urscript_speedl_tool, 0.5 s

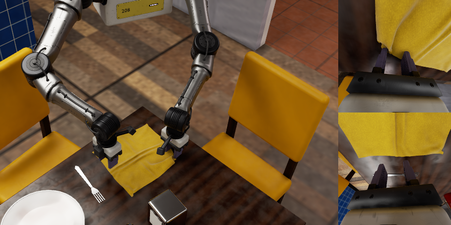R -144 1281 1011, 1 100 0, 73 -1 -68, 41. L 93 1339 1112, -1 100 0, -74 -1 67, 36. Base. Camera 2103, 4 71 70, 100 -6 0

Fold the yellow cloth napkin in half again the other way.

speedl(in_tool([0.000, 0.000, 0.000, 0.00, 0.00, 0.00]), a=5) # right
rq_move(144) # right
speedl(in_tool([0.007, 0.047, -0.071, 0.01, 0.00, 0.00]), a=5) # left
rq_move(146) # left
set_base([0.000, 0.000, 0.000])
